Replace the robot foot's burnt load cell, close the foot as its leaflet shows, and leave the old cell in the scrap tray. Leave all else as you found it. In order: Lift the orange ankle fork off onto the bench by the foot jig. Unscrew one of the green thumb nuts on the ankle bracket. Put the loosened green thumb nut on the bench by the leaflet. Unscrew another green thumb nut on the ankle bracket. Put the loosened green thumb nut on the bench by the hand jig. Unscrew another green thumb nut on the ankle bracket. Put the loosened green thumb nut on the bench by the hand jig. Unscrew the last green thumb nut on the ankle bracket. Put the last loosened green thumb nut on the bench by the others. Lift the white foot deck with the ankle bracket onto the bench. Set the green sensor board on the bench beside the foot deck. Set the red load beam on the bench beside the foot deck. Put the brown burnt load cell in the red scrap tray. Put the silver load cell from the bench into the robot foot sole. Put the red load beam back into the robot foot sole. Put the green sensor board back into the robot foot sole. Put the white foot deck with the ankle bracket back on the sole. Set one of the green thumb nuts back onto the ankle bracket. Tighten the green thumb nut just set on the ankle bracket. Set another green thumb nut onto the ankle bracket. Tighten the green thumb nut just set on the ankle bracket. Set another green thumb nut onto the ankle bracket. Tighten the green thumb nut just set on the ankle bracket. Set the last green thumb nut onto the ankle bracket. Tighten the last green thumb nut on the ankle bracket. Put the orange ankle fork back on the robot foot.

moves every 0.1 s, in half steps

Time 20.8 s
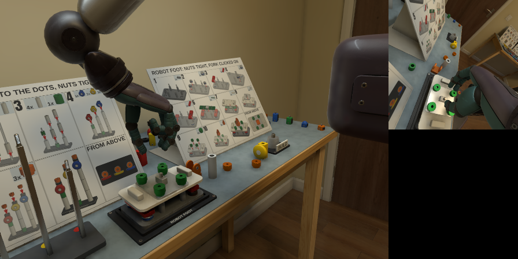C519 R478549375499600500591501542028t515525625i524568625m507569625r490540566l478539559e519442381

R472516496500634500500
R472522496498634500500
R474528498498628500500
R480534498498620500500
R486540500498594500500e524554536
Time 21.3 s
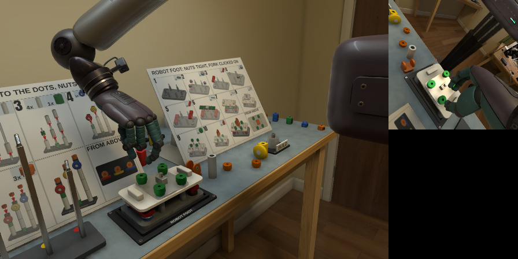C519 R472554374500600500589500454029t515525625i524568625m507569625r490540566l478539559e519455387

R492540500500566500500e528552534
R498530500500538500500
hold
hold
hold
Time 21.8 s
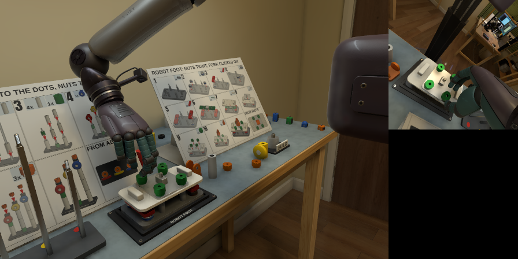C519 R470560374500600500571500429029t515525625i524568625m507569625r490540566l478539559e523462391

R502500500500500502500
hold
hold
R504508500
R504518498
R504526498500498500500
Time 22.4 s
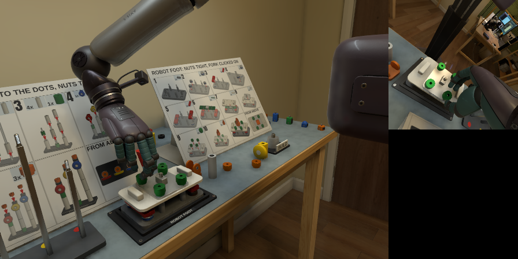C519 R470562374500600500571500429029t515525625i524568625m507569625r490540566l478539559e523463391

R504526498
R504518500
hold
hold
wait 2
Rt500506500i500495500m500495500
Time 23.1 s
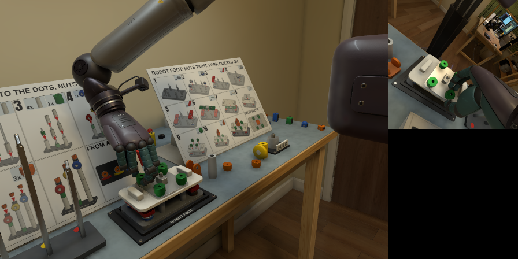C519 R471565374500600500571500430029t515525625i524568625m507569625r490540566l478539559e522465391

hold
Rt500506500m500495500
Rt500501500i499500500m500499500
Rt501509497i499497499m500497498r500500499l501500499
Rt502521493i499491497m499492496r500500497l501500497
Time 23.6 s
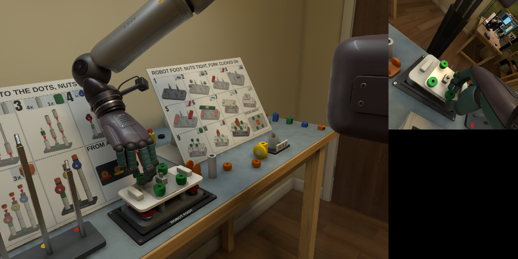C519 R470565374500600500571500430017t515531624i523563625m506563625r490540565l479539559e522465391

Rt503531487i498486495m499486494
Rt504532486i498485495m499486494r500500497
R504498498500490500500t505532486i498485495m499486494r500500497l501500498
R502498496500468500500l501500498
R502498496500436500500t505531486r500500497l500500498
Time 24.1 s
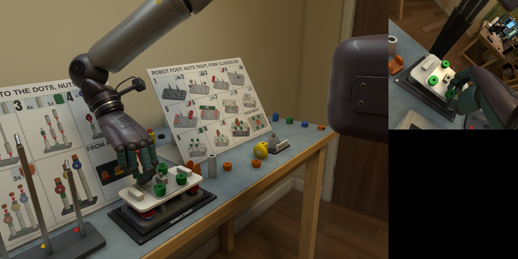C519 R470565373500600500577500437013t515533624i524562625m505560624r490540561l479539555e521465390

R502498494500402500500t504528488i498487495m501490495r500500497l500500498
R504498496500376500500t502524490i498488496m501492497l500500498
R506498496500360500500t501522492i498490497m501494498r500501498l500501498
R506498498500354500500t500519493m500495498r500501498l500501498
R506498500502352500500t500518494i498491497
